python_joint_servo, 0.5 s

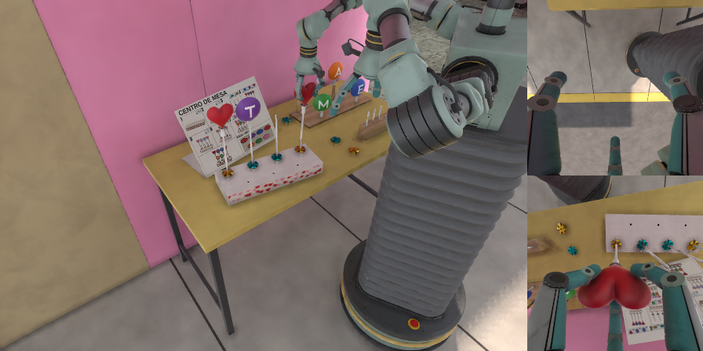R joints 107 13 -115 85 132 -84 68, 538 -41 333, 2 0 -100, 93 38 2, 50, tips 0 -32 147, 29 17 147, -29 17 147. L joints 151 73 -104 134 -101 141 -79, 240 337 545, 0 1 -100, 0 -100 -1, 142, tips 0 82 147, 71 -41 147, -71 -41 147. Torso joints 494. Base. Camera 119 1089 988, 36 -66 -66, -89 -45 -4
right.servo_j([1.860, 0.227, -2.004, 1.483, 2.299, -1.469, 1.183])
right.gripper.move(0.050)
right.move_thumb(0.000, -0.032, 0.147)
right.move_index(0.029, 0.017, 0.147)
right.move_middle(-0.029, 0.017, 0.147)
left.servo_j([2.631, 1.277, -1.816, 2.332, -1.760, 2.464, -1.375])
left.gripper.move(0.142)
left.move_thumb(0.000, 0.082, 0.147)
left.move_index(0.071, -0.041, 0.147)
left.move_middle(-0.071, -0.041, 0.147)
torso.move(0.494)
base.move(0.000, 0.000, 0.000)

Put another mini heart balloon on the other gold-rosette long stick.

right.servo_j([1.841, 0.198, -2.000, 1.397, 2.362, -1.524, 1.135])
right.gripper.move(0.035)
right.move_thumb(0.000, -0.029, 0.146)
right.move_index(0.025, 0.015, 0.146)
right.move_middle(-0.024, 0.014, 0.145)
